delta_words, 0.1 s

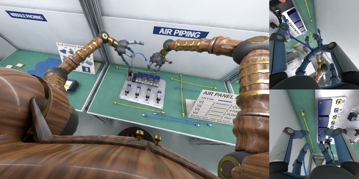R 185 686 668, -23 96 18, -88 -12 -47, 58, tips 0 -39 179, 39 0 179, 0 38 179, -39 0 179. L 0 559 690, 81 59 4, -15 14 98, 0, tips 0 9 164, 116 0 177, 0 -8 164, -116 0 177. Base. Camera 870, 0 86 50, 100 0 0

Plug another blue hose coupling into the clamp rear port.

R right 2 up 49 away 16 tipaway 1 ccw 6 tipright 3 open 1t500500500i500500500m500500500r500500500 L right 4 up 4 near 4 tipaway 2 cw 5 tipright 1t500481482i500500500m500529472r500500500 B500500500
